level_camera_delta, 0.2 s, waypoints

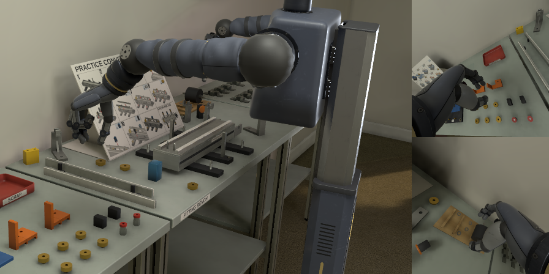R -4 554 2244, 0 100 -1, -90 0 44, 66, tips 15 6 125, 23 88 125, 6 87 125, -10 40 66, -21 39 59. L -217 461 1248, 0 100 0, 97 0 -23, 24, tips 15 -27 124, 24 -66 125, 6 -66 126, -10 -40 66, -22 -39 60. Base. Camera 684, 2 33 94, 100 -7 0

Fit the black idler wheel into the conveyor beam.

R502514547501502500500t500500500i500500500m500500501r500500500l500500500 L500500500t500500500r500500500l500500500
